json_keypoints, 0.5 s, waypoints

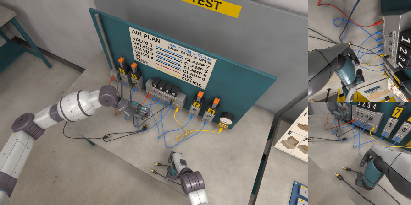R 660 -239 850, -23 31 -92, 94 33 -12, 8, tips 24 38 133, 26 79 136, 9 54 93. L 830 -30 981, 22 -97 -15, 2 -14 99, 8, tips 24 -38 133, 26 -79 135, 9 -54 93. Base. Camera 467 -288 1949, 40 25 -88, 48 -87 -3
{"right": {"points": [687.7, -275.4, 961.0, 646.9, -243.2, 851.9, 673.5, -233.9, 848.4], "thumb": [23.8, 37.7, 133.1], "index": [26.5, 79.1, 135.8], "middle": [8.9, 53.9, 93.1]}, "left": {"points": [804.6, 85.6, 998.5, 830.8, -32.3, 995.0, 830.1, -28.3, 967.0], "thumb": [24.3, -37.6, 133.4], "index": [26.1, -78.7, 135.3], "middle": [8.9, -53.9, 92.6]}, "base": [0.0, 0.0, 0.000]}

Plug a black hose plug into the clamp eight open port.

{"right": {"points": [677.6, -233.4, 944.3, 647.0, -208.2, 830.1, 671.9, -192.6, 830.7], "thumb": [23.3, 37.0, 133.1], "index": [26.7, 79.0, 136.1], "middle": [8.9, 54.0, 92.3]}, "left": {"points": [806.1, 87.9, 979.6, 831.1, -30.0, 989.4, 831.1, -28.8, 960.2], "thumb": [24.5, -37.6, 133.4], "index": [26.0, -78.3, 135.3], "middle": [8.8, -54.0, 92.2]}, "base": [0.1, 0.0, 0.000]}
